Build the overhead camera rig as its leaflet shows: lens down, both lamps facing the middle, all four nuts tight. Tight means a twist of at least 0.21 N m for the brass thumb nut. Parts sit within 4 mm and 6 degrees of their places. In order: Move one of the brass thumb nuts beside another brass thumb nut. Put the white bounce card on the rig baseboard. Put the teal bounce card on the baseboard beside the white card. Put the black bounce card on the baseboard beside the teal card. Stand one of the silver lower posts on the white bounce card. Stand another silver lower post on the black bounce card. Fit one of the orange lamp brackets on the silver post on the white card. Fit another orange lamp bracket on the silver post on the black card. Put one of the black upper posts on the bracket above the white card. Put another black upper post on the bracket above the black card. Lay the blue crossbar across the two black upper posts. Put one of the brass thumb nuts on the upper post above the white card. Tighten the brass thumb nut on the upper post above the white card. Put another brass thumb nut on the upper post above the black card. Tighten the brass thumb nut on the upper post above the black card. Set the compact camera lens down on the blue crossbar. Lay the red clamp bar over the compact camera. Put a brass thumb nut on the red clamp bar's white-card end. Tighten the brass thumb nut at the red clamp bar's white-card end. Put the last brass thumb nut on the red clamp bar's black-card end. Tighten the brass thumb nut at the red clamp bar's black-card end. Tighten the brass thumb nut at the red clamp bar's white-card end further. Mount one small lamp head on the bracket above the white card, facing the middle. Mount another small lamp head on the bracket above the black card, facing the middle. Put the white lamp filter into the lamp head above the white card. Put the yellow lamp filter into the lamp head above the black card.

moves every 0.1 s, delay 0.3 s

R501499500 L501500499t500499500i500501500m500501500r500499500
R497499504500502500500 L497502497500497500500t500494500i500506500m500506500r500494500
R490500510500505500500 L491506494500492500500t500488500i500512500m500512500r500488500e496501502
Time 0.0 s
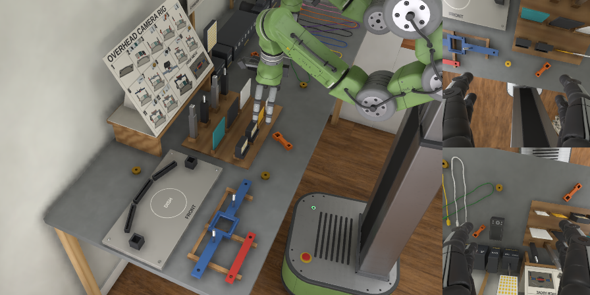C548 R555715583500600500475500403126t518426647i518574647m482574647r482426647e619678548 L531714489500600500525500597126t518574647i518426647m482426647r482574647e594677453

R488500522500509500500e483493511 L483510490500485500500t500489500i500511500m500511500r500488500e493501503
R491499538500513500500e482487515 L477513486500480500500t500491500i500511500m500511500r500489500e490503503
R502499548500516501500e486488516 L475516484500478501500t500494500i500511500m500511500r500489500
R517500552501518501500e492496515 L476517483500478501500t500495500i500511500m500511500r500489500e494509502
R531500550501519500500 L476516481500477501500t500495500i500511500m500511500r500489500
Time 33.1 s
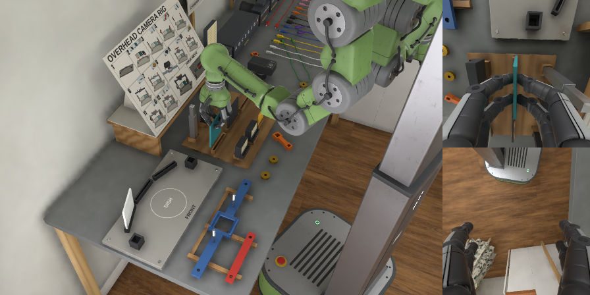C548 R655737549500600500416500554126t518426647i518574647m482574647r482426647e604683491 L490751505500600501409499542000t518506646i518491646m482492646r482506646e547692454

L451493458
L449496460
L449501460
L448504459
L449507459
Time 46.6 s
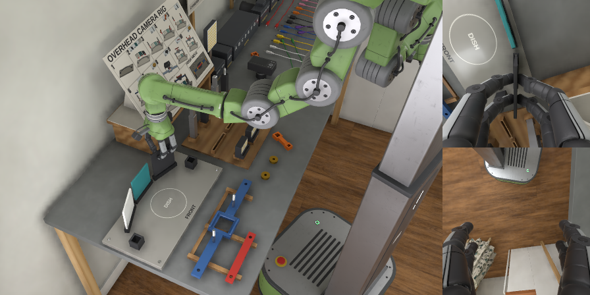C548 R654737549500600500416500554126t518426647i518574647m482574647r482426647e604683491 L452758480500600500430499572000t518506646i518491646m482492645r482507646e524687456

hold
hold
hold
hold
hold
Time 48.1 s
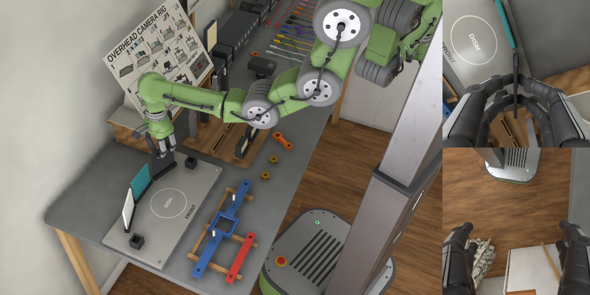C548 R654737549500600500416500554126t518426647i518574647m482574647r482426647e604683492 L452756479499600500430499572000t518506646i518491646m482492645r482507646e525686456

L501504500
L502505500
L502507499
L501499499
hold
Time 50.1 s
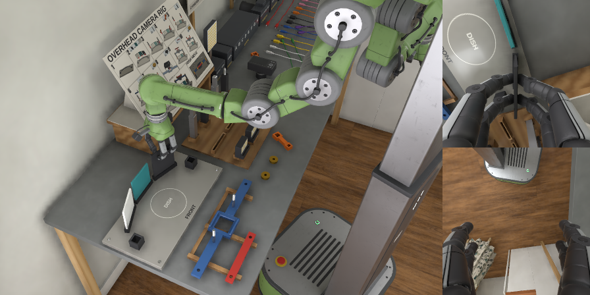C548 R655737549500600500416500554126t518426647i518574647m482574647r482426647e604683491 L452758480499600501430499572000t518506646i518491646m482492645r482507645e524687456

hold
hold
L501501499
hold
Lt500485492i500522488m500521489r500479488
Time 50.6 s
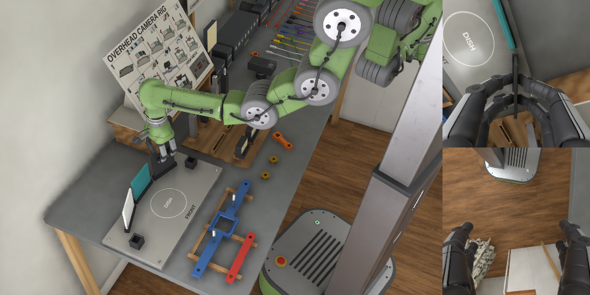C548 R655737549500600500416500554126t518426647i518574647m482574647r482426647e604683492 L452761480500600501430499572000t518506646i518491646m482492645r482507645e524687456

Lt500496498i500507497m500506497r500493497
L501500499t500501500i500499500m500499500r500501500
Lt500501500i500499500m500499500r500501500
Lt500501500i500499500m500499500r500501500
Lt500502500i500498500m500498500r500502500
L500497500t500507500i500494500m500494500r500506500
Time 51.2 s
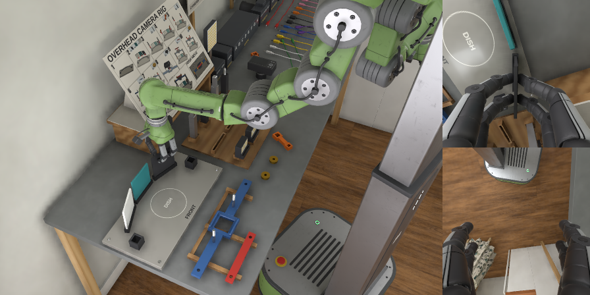C548 R654737549500600500416500554126t518426647i518574647m482574647r482426647e604683491 L452761480499600501430499572001t518507646i518490646m482491646r482508646e524687456

L501490500t500513500i500488500m500488500r500513500
L502482500i500491500r500511500
L502477500500496500500m500494500
L501473501500489500500m500498500
L502467505500475500500t500504500i500496500m500497500r500504500
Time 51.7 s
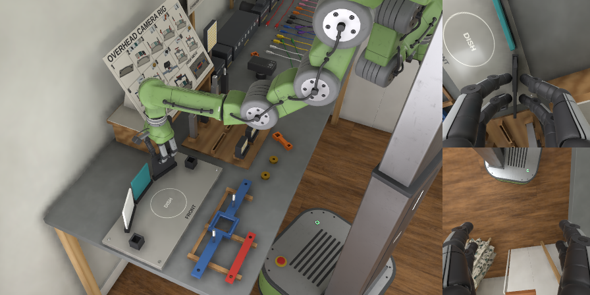C548 R654737549500600500416500554126t518426647i518574647m482574647r482426647e604683491 L451759479499600501430499572021t518518646i518481646m482482646r482517646e525687455

L506463512499461500500m500497500
L510464523500452499500m500497500
L515470533500448499500m500499500
L519479540500447499500m500499500
L522489545500447499500m500500501
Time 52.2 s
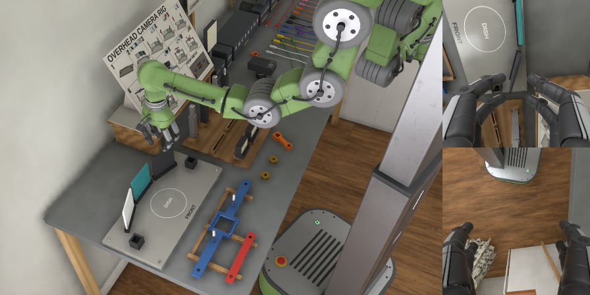C548 R654737549500600500416500554126t518426647i518574647m482574647r482426647e604683491 L452745482498600501410498544033t518524646i518476646m482476646r482524646e526685456

L523497547500447499500
L521500546501447499500
L520502543501450499500
L518503537501457500500
L514503527501471500500
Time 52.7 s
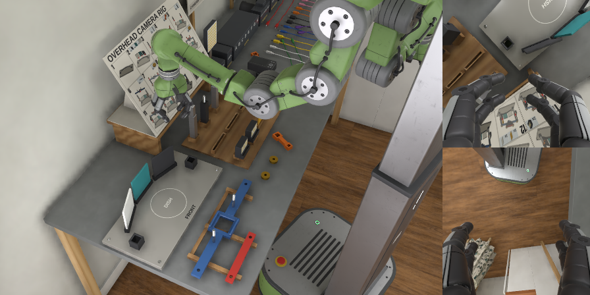C548 R654737549500600500416500554126t518426647i518574647m482574647r482426647e604683491 L462736503499600499412499453035t518525646i518475646m482475647r482525646e527685464

L510502517501485500500
L505500508
hold
L501499499500500500500
hold
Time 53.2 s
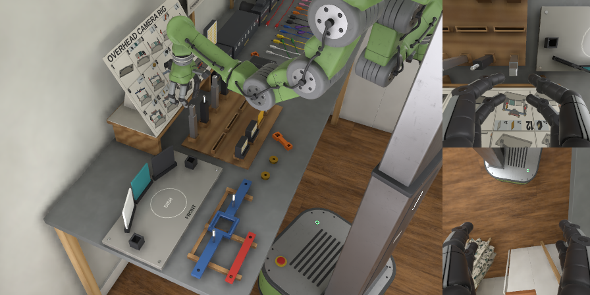C548 R654737549500600500416500554126t518426647i518574647m482574647r482426647e604683492 L470738521500600499458499409035t518525646i518475646m482475647r482525646e528685471

hold
L501506499
L501514499
L501519499
L501519500501499500500t500498500i500502500m500503499r500498500
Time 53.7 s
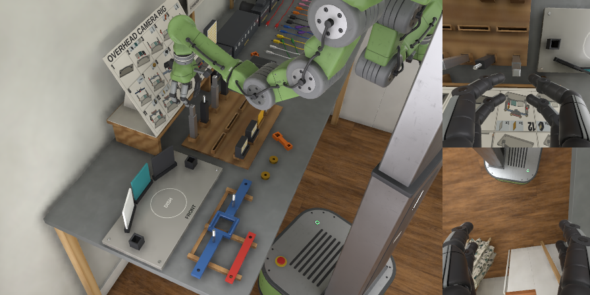C548 R654737549500600500416500554126t518426647i518574647m482574647r482426647e604683492 L470739521500600499458499409035t518525646i518475646m482475647r482525646e528685471

L501517500t500496500i500505500m500505499r500496500
L501512500t500496500m500505500
L501506500t500496500i500505500m500504500r500496500
Lt500496500i500505500m500504500r500496500
Lt500496500i500504500m500504500
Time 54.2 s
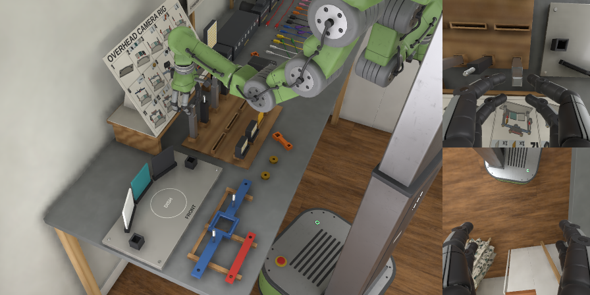C548 R654737549500600500416500554126t518426647i518574647m482574647r482426647e604683492 L470748521500600500459500409028t518522646i518478646m482479646r482522646e528687471

L501499499t500496500i500505500m500504500r500496500
Lt500496500i500505500m500504500r500496500
Lt500496500i500505500m500504500
Lt500496500i500505500m500504500r500496500
Lt500501500i500501500m500504500r500496500
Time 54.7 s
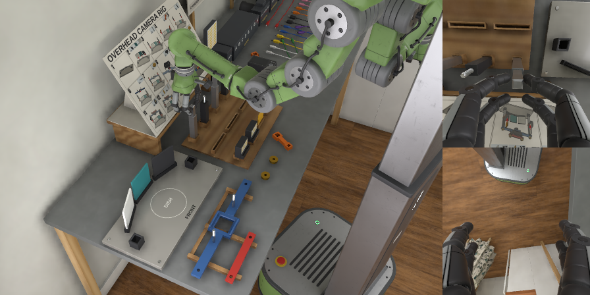C548 R654737549500600500416500554126t518426647i518574647m482574647r482426647e604683492 L470748521500600500458500409015t518516646i518485646m482485646r482516646e528687470

Li500500499
Lt500495498i500507497m500505498r500496498
L501498500t500485494i500521491m500517492r500484492
L501491500t500477489i500531483m500527484r500473485
L500483500t500476487i500534480m500526483r500474484
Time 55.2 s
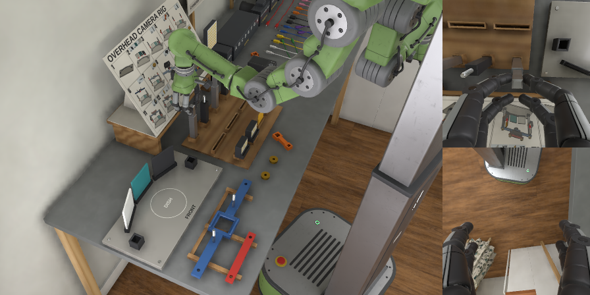C548 R654737549500600500416500554126t518426647i518574647m482574647r482426647e604683492 L470748521500600500458500409012t518515646i518487646m482490646r482511646e528687470

L500477499m500525484r500475485
L500475496t500477488i500532481m500524485r500476486
L499476483r500477486
L497478467
L495481452
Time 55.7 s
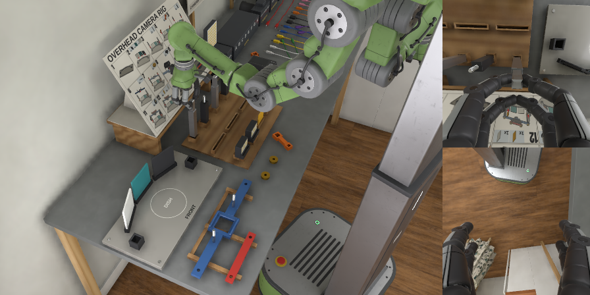C548 R654737549500600500416500554126t518426647i518574647m482574647r482426647e604683492 L470740521499600500459500409008t518512646i518489646m482496643r482506643e528686470

L493482443
L492484438
L491485438t500478489m500523486r500477487
L490488438
L488490438
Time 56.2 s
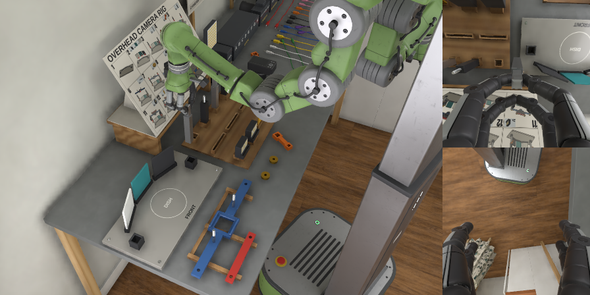C548 R654737549500600500416500554126t518426647i518574647m482574647r482426647e604683492 L467730497499600501458501409008t518512646i518489646m482496643r482506643e532687459

L486494438
L483498439
L479502440
L476503441i500531482r500478487
L474505442
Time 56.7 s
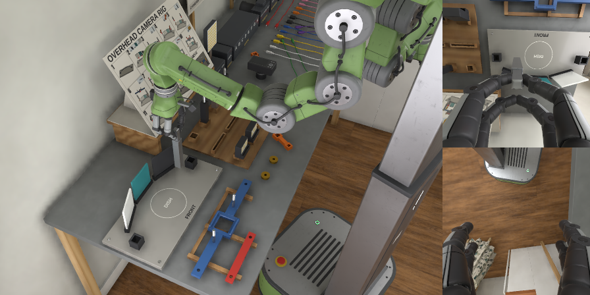C548 R654737549500600500416500554126t518426647i518574647m482574647r482426647e604683491 L461726468500600501458501409008t518513646i518489646m482496643r482506643e533686451

L473508442
L471511443
L470512445
L471512449
L475511455
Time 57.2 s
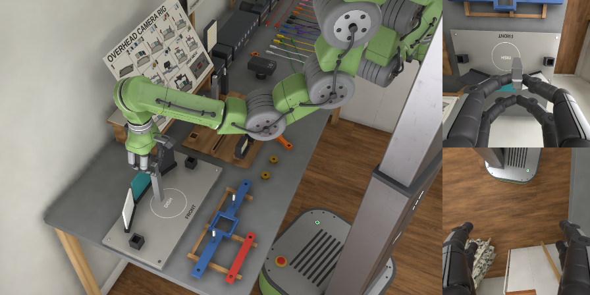C548 R654737549500600500416500554126t518426647i518574647m482574647r482426647e604683492 L447730435501600501458501409008t518512646i518489646m482496643r482506643e521683441

L482508468
L490504481
L496501491
hold
hold
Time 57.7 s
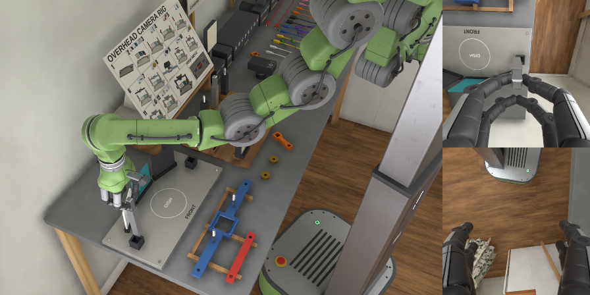C548 R654737548500600500416500554126t518426647i518574647m482574647r482426647e604683492 L435735416501600501458501409008t518512646i518489646m482496643r482506643e510678433

hold
hold
L501501500
L501502501
L502503501
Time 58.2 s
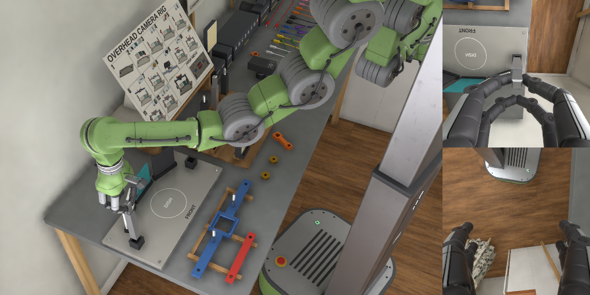C548 R654737549500600500416500554126t518426647i518574647m482574647r482426647e604683492 L435736415500600500459500409008t518512646i518489646m482496643r482506643e509678432

L502504501
L501505501
L501505500
L501504500
L502504499
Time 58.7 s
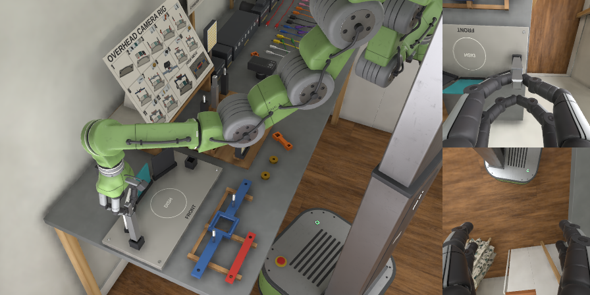C548 R654737549500600500416500554126t518426647i518574647m482574647r482426647e604683492 L435738415500600500459500409008t518512646i518489646m482496643r482506643e510678432

L502503500
L502504500
L502504501
L501505500
L501504500
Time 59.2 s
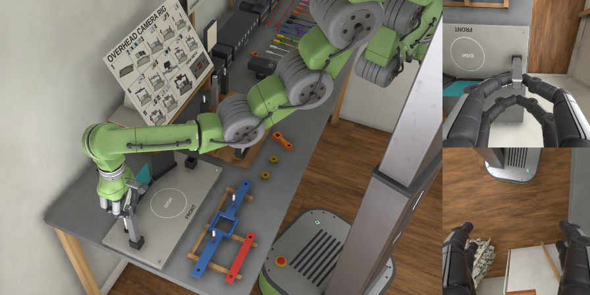C548 R654737548500600500416500554126t518426647i518574647m482574647r482426647e604683492 L435741415500600500458500409008t518512646i518489646m482496643r482506643e510679432

L501504500
L501504500
L501504500
L501504500
L501504500
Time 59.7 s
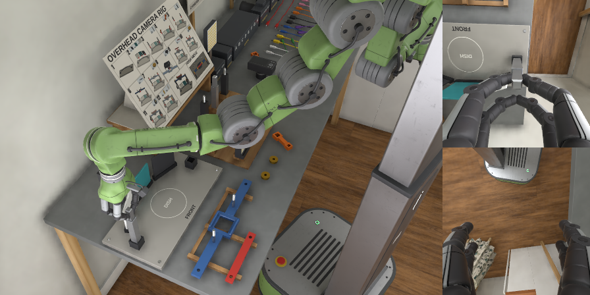C548 R654737549500600500416500554126t518426647i518574647m482574647r482426647e604683492 L435744415500600500458500409008t518512646i518489646m482496643r482506643e509679432

L501504500
L502504500
L502502500
hold
hold
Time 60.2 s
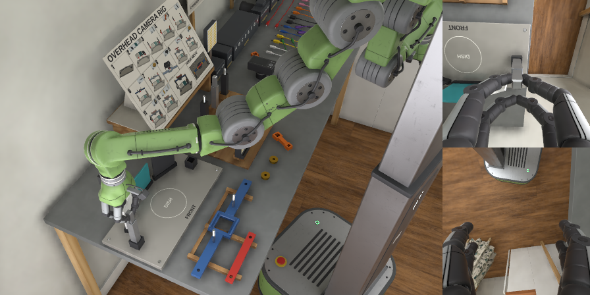C548 R654737549500600500416500554126t518426647i518574647m482574647r482426647e604683492 L434747415500600500458500409008t518512646i518489646m482496643r482506643e509679432

Lt500484493i500524488m500517491r500483491
Lt500494498i500509497m500506497r500494497
Lt500501500i500499500m500499500r500501500
Lt500501500i500499500r500501500
Lt500502500i500499500m500499500r500501500
L501498500t500502500i500499500m500498500r500502500
L502491500t500505500i500494500m500493501r500507501
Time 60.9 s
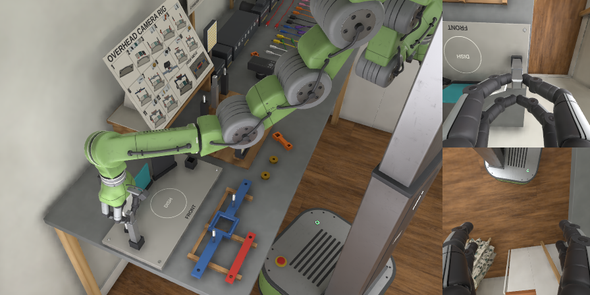C548 R654737548500600500416500554126t518426647i518574647m482574647r482426647e604683491 L434747415500600500458500409011t518514646i518487646m482494644r482507644e509679432

L502483500t500510500i500489500m500485502r500513502
L502478500t500508500m500486502r500513502
L502475502m500489501r500510501
L507478512m500494501r500506501
L512483527
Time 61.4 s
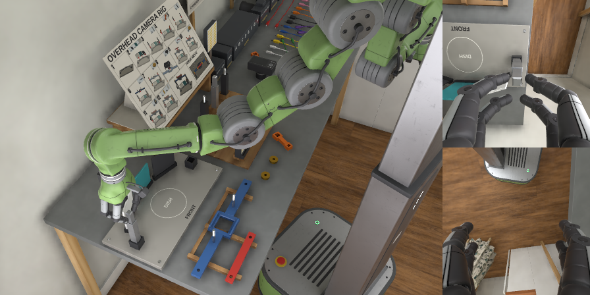C548 R654737549500600500416500554126t518426647i518574647m482574647r482426647e604683492 L435742415499600500459500409030t518524646i518478646m482481646r482519645e510679432

L518490543
L522495555
L525498560
L526498561
L526498562
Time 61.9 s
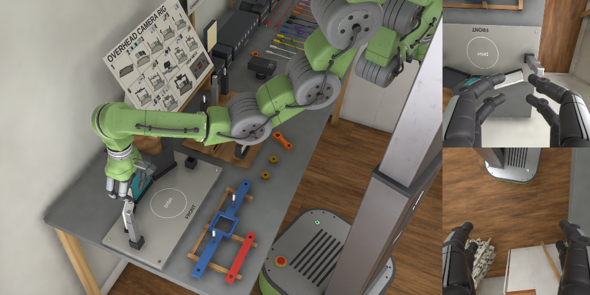C548 R654737548500600500416500554126t518426647i518574647m482574647r482426647e604683492 L441734431499600500458499409034t518525646i518475646m482476647r482524646e517682439

L524499562
L522499562
L521499561
L523499561
L524499560
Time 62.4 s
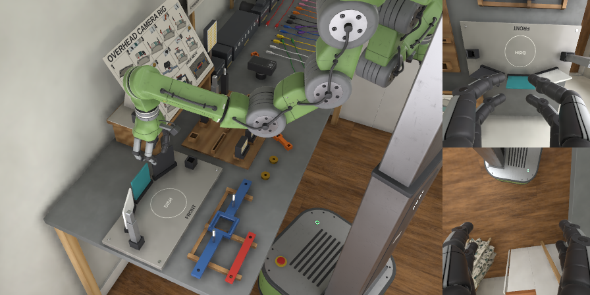C548 R654737549500600500416500554126t518426647i518574647m482574647r482426647e604683491 L453733463499600499459499409034t518525646i518475646m482476647r482524646e527687450

L525498561
L524497562
L523497561
L523498560
L523498559
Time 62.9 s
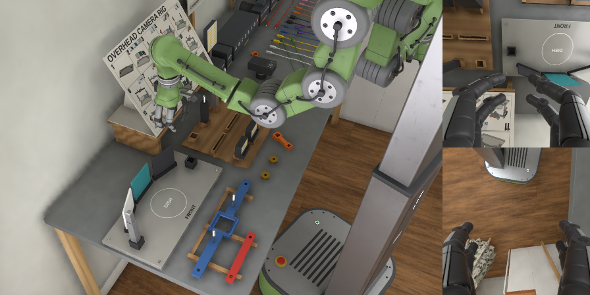C548 R654737549500600500416500554126t518426647i518574647m482574647r482426647e604683491 L463733492499600499459499409034t518525646i518475646m482476647r482524646e530687457

L523497560
L524497559
L524498559
L523498559
L522498559
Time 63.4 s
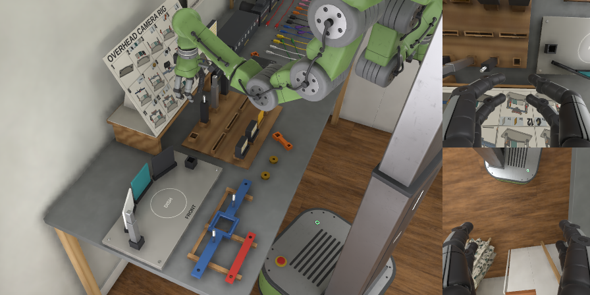C548 R654737549500600500416500554126t518426647i518574647m482574647r482426647e604683491 L476732526500600499459499409034t518525646i518475646m482476647r482524646e529684474

L520502556
L518506548
L512511531
L505512513
L501508502
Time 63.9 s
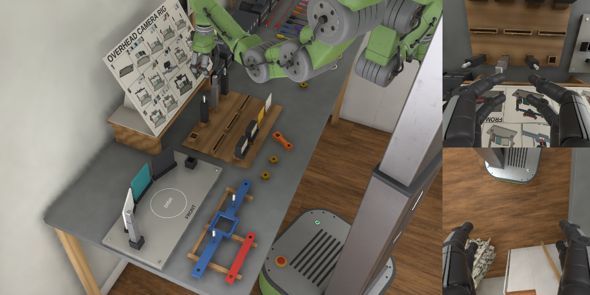C548 R654737549500600500416500554126t518426647i518574647m482574647r482426647e604683492 L486733554500600499459499409034t518525646i518475646m482476647r482524646e528678488

hold
L500500498
hold
hold
hold
